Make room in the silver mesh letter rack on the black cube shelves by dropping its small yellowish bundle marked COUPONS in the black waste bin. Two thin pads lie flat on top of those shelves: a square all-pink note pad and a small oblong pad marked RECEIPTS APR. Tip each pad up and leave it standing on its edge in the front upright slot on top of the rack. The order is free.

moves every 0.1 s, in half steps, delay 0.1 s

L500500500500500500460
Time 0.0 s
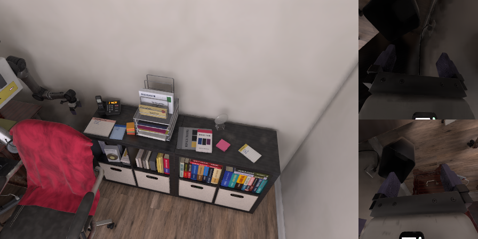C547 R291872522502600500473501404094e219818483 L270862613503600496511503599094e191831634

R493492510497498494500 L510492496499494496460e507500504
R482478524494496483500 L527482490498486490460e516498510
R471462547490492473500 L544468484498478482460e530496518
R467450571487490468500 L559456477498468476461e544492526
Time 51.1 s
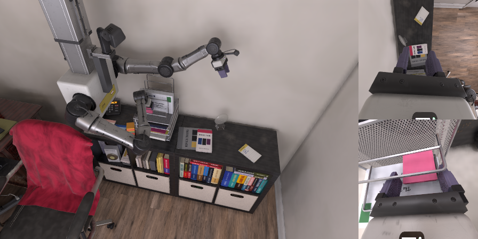C547 R446770535509590543402500522085e451750437 L570690519546587481462501408040e484697546

R493442458499500499500
R491450428496498499509
R495462398493494496500
R526488397483484489500
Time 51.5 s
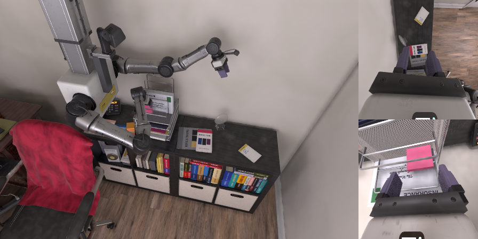C547 R445759523510591541402501521085e450743425 L570690519546587481462501408040e484697546

R576522423464468480500
R609540455454460476500
R614536473453460477500
R593526481459464483500
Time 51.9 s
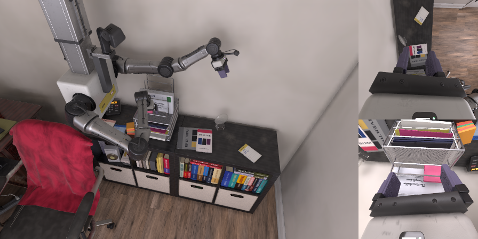C547 R461763509516597520402518496094e452732420 L570690519546587481462501408040e484697546

R569516486470474488500
R541508492483484492500
R518504498493494496500
hold
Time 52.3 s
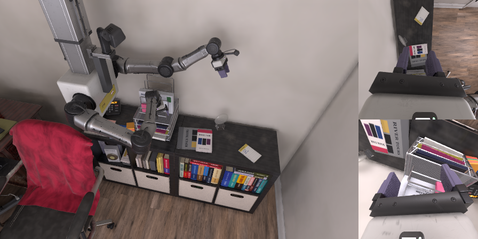C547 R474766506522597505406522475094e455727423 L570690519546587481462501408040e484697546

hold
hold
B502500500
B507499500
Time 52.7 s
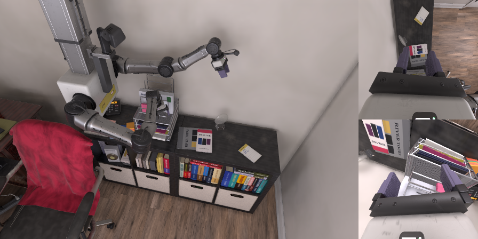C547 R474766506522597505406522476094e455727423 L570691518546587481462501408040e484697546

B514499500
B522500501
B529501501
B536500501
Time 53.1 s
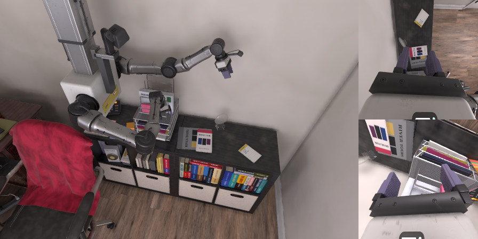C547 R482766505522597505406522476094e464727421 L578691517546587481462501408040e492697544

B542499501
B548500501
B554500502
B559499502
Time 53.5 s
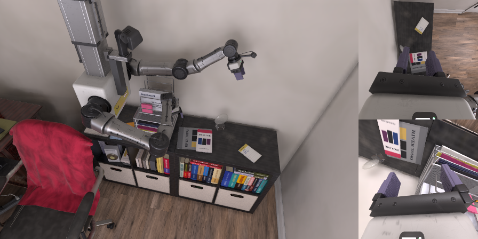C547 R502766501522597505406522475094e484727417 L598691513546587482462501407040e512697540

B563499502
B566499501
B569499502
B571499502
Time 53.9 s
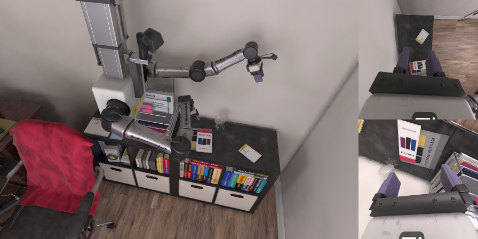C547 R529766495522597505406522475094e512727411 L625691508546587482463501407040e539697534

B573499502
B573499502
B572499502
B571499502
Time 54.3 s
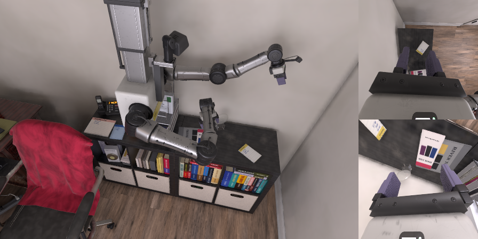C547 R560766489522597505406523474094e543727405 L656690503547587482463501407040e570697528

B570498502
B567498502
B563499502
R499500501 B558499502
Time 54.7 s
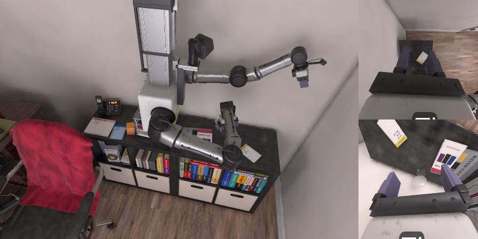C547 R589766483522597505406523474094e571727399 L685690497547587482464501407040e598697523

B554498501
B549498501
B544499501
B537499501
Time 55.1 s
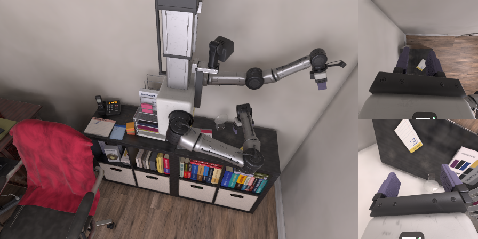C547 R610766478522597505406523473094e593727395 L706690493547587483464501407040e618697518

B530499501
B522500501
B515500501
B508499500
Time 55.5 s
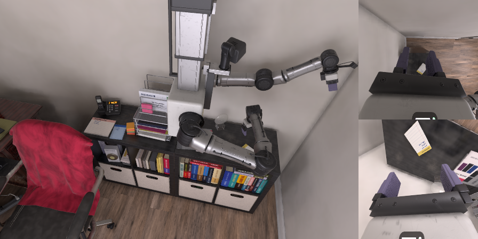C547 R620766477522597506406523473094e603727393 L716690492547587483464501407040e628697517

hold
hold
hold
hold
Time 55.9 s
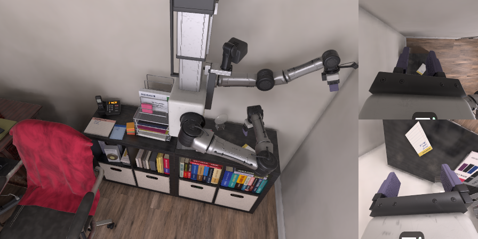C547 R620766477522597506406522473094e603727393 L716691492547587483464501407040e629697516

hold
hold
hold
R506524503492490497500
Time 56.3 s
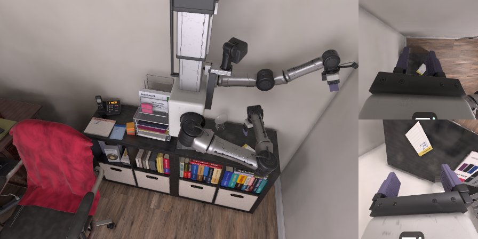C547 R620766477522597506406522473094e604727393 L716690491547587483464501407040e629697516

R511554506482478496500
R517584511472466497500
R521602516466462497500
R523616520466468497500
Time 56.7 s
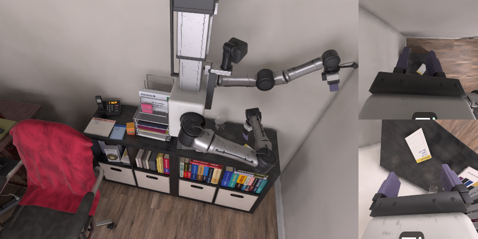C547 R624782479524597492415517449094e605730401 L716690491547587483464501407040e629697516

R521622524469478497500
R518624527472486497500
R517622526472490497500
R514614523475492497500
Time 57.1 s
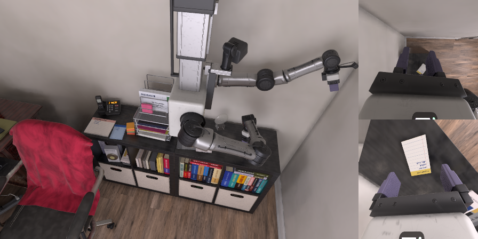C547 R628809484528593474423505436094e604741419 L716690491547587483464501407040e629697516

R513600518480492497500
R508576511489496497500
R504552504496498499500e487522530
R501526501
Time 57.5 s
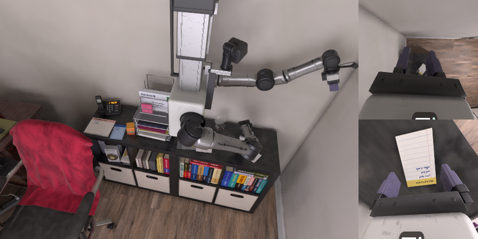C547 R630826486530589466425499433094e600749430 L716690491547587483464501407040e629697516

R500510500
hold
hold
R500514500
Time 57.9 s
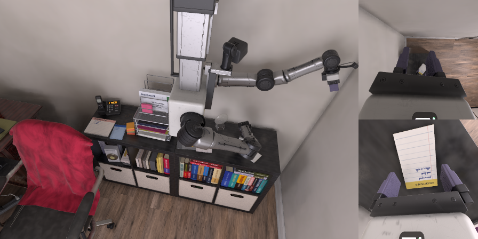C547 R630827487530589466426500433094e600749431 L716690491547587483464501407040e629697516

R500528500500502497500
R497532500
R497528500500500500500
R500516500
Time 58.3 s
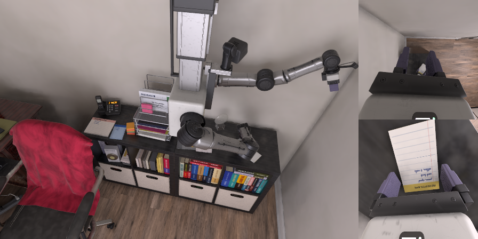C547 R629833487530589466425500434094e598753433 L716691491547587483464501407040e629697516

hold
hold
R500500500500500500460
R500500500500500500460
R500500500500500500460
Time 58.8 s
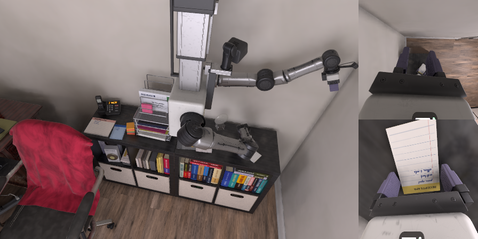C547 R629834486530589466425500434094e598753433 L716690491547587483464501407040e629697516

hold
R500500500500500500490
R500500500500500500490
R500500500500500500490
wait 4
R499478501510502507500
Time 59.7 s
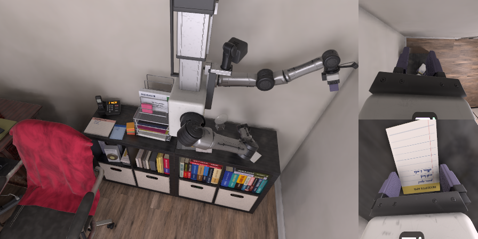C547 R629834487530589466425500434089e598753433 L716690491547587483464501407040e629697516

R494452503518506516500
R492428503525510517500
R484414507534516517500
R472398511544524513500e513470417
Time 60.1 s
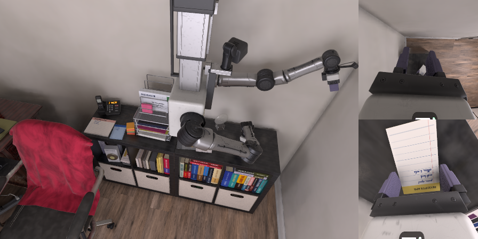C547 R627820488518597482420503440089e601748421 L716690491547587483464501407040e629697516

R460388514551530511500e505476408
R458382514554534509500
R456378515554534509500
R458376514555534510500
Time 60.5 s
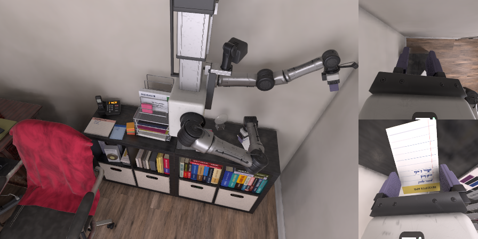C547 R618795491511598516408517464089e601745403 L716690491547587483464501407040e629697516

R459374513557534512500
R460376508555532513500
R462374504555530513500
R463372503558530513500
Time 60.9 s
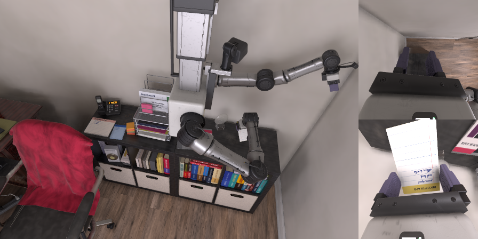C547 R610768492512585551402517494089e595747389 L716690491547587483464501407040e629697516

R465372498557528514500
R467380496552524513500
R473394496548520511500
R482422496537516509500
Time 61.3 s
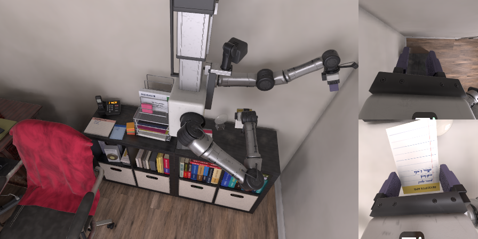C547 R603743491517562577402505517089e590750383 L716690491547587483464501407040e629697516

R489446497524510507500
R494472500513506504500
R499490501
R499498501503500500500
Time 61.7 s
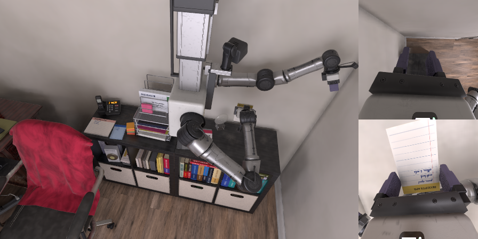C547 R602736491519553582403500522089e589751382 L716690491547587483464501407040e629697516

hold
hold
hold
B496500500
B489501500
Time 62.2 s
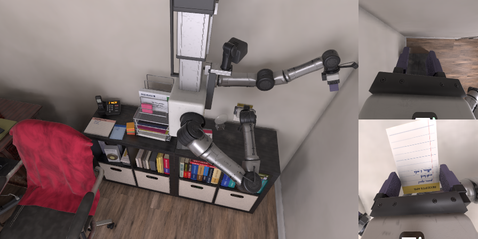C547 R601736491519553583402500522089e589752382 L716690491547587483464501407040e629697516

B480501500
B472501500
B465501500
B458501500
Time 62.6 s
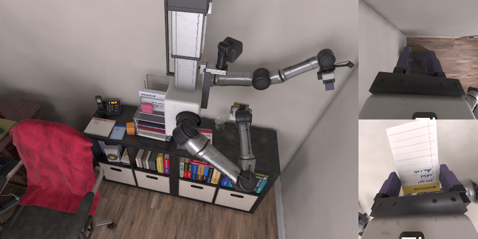C547 R592736493519553583402500522089e578752384 L707690493547587483464501407040e618697519

B451502500
B446502500
B441502500
B437502500
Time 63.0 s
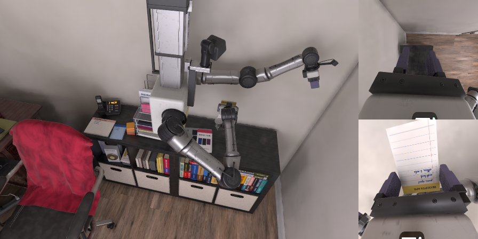C547 R571736498519553583402500522089e556752389 L686690498547587483464501407040e596697524

R500500500 B433502500
B430502501
B428502501
B428503500
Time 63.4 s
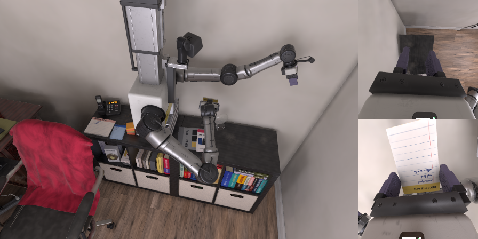C547 R543736504519553583402500522089e527752396 L657690505547587483464501407040e566697530

B428503500
B429502500
B431502500
B434502500
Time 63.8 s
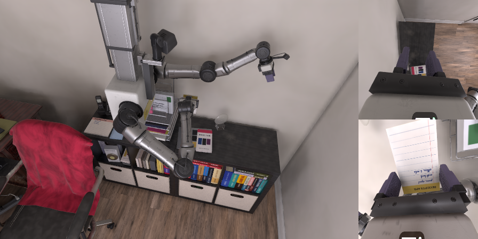C547 R512736511519553583402500522089e497752403 L627691512547587483464501407040e537697537

B438502500
B442502500
B447502500
B454502501
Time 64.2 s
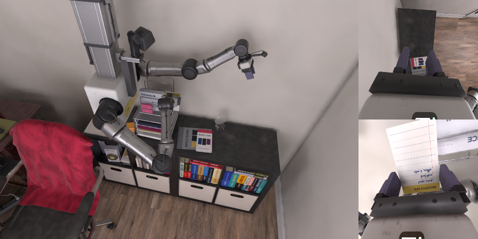C547 R487736517519553583402500522089e472752408 L601691517547587483464501407040e512697543

B461502501
B468501500
B475500500
B482501500
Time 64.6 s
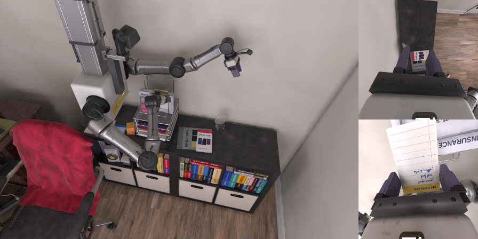C547 R471736521519553583402500522089e458752411 L586691521547587483465501407040e498697546

B490501500
hold
hold
hold
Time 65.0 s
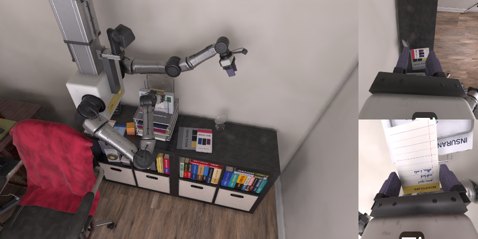C547 R468736521519553583402500522089e456752412 L582691522547587483465501406040e495697546

hold
hold
hold
hold
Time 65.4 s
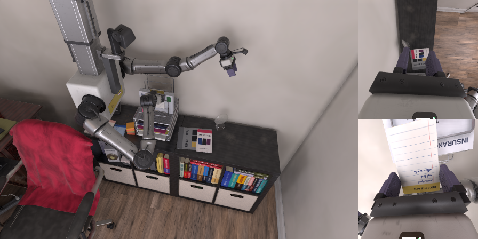C547 R468736521519553583402500522089e456752412 L582690522547587483465501407040e495697546

hold
R510512521
R520526540
R520546543
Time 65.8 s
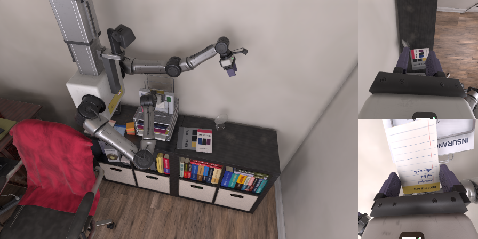C547 R469737524518553583402500522089e457753416 L582691522547587483465501407040e495697546

R514564528
R507574516
R501574507
R500562503
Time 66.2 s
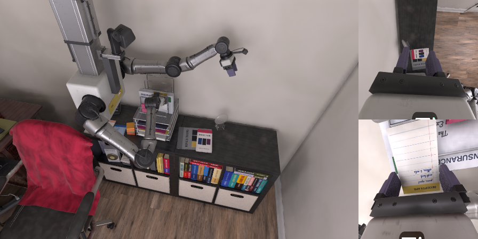C547 R472751530518553583402500522089e452762418 L582690522547587483465501407040e495697546

R501550501
R501534501
R501526501
R501522501
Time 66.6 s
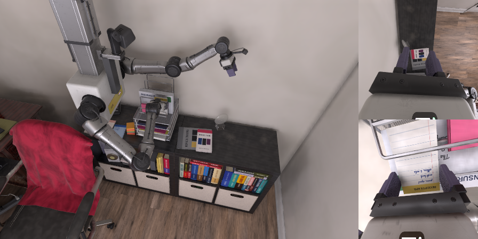C547 R472761530519553583402500522089e448766417 L582690522547587483465501407040e495697546

R500522500
R499514501
hold
R500500500
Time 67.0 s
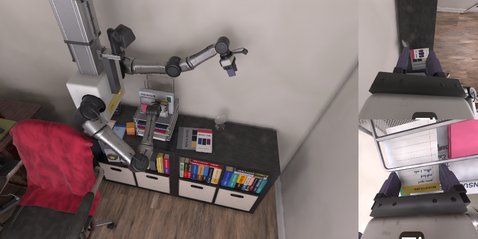C547 R472764530519553583402500522089e447767417 L582690522547587483465501407040e495697546

hold
R500500500500500500514
hold
hold
hold
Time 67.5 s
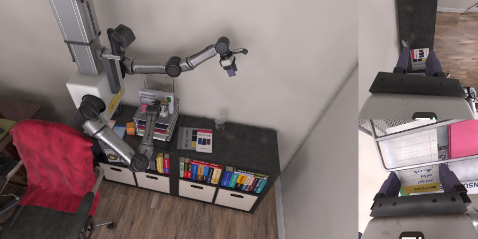C547 R472764530519553583402500522094e447767417 L582690522547587483465501407040e495697546

R500498497
R497490480
R493482462497500500500
R490478445
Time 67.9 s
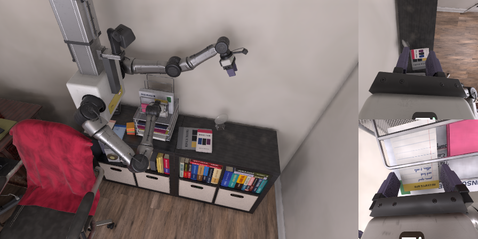C547 R471762527519553583402500522094e446766413 L582690522547587483465501407040e495697546

R488472436
R484466421
R481462407
R481464407
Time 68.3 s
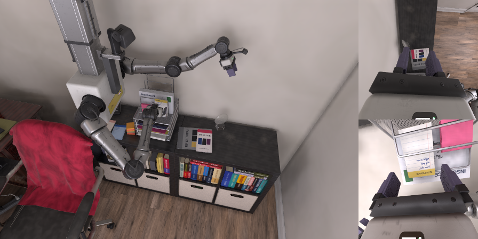C547 R468755510519554582402500522094e440758397 L582690522547587483465501407040e495697546

R482466416
R486474438
R492482458
R497492480
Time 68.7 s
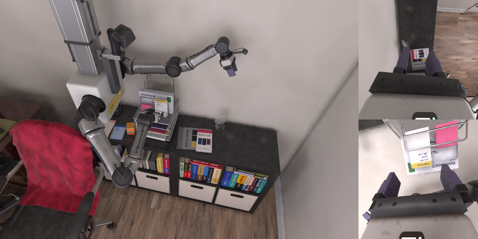C547 R465750496519554582402500522094e432751384 L582690522547587483465501407040e495697546

R500498494
hold
hold
hold
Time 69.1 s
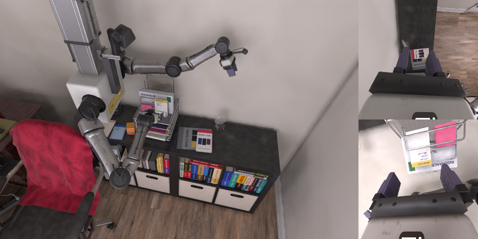C547 R465749495519554582402500522094e431750383 L582690522547587483465501407040e495697546

hold
hold
hold
hold
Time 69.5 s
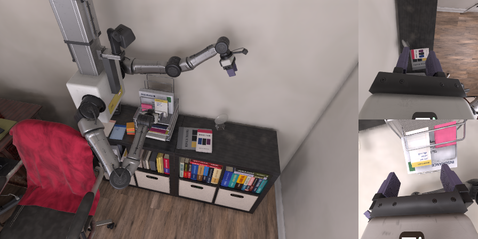C547 R465749495519554582402500522094e431750383 L582690522547587483465501407040e495697546

hold
hold
hold
hold
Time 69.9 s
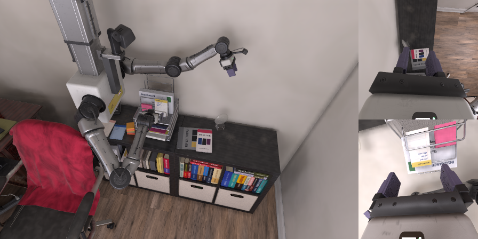C547 R465749495519554582402500522094e431750383 L582690522547587483465501407040e495697546

done
